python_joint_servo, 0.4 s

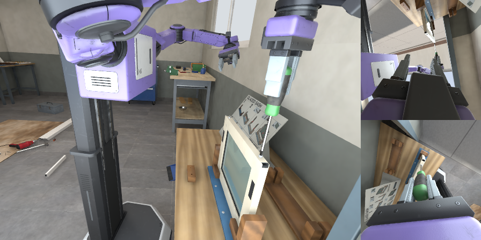R joints 108 60 90 98 -32 -130 -49, 503 -300 435, 2 0 -100, -71 -70 -2, 30. L joints 143 66 33 101 12 -85 92, 460 221 439, -12 -85 -52, 89 -33 33, 55. Torso joints 836. Base. Camera 353 -678 496, -11 92 -37, 99 13 5
right.servo_j([1.889, 1.048, 1.571, 1.706, -0.563, -2.267, -0.851])
right.gripper.move(0.030)
left.servo_j([2.494, 1.150, 0.584, 1.764, 0.217, -1.486, 1.607])
left.gripper.move(0.055)
torso.move(0.836)
base.move(0.000, 0.000, 0.000)

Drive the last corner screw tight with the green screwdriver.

right.servo_j([2.066, 1.034, 1.335, 1.705, -0.571, -2.136, 0.186])
right.gripper.move(0.000)
left.servo_j([2.491, 1.144, 0.586, 1.760, 0.220, -1.486, 1.606])
